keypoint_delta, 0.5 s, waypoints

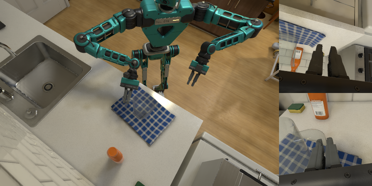R -41 811 358, -19 42 -88, -98 0 21, 9. L 325 800 474, -32 70 -64, 89 0 -45, 16. Camera 933, 3 89 45, 100 -4 0

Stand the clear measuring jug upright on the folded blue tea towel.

R505522501492499503510499499 L500500500
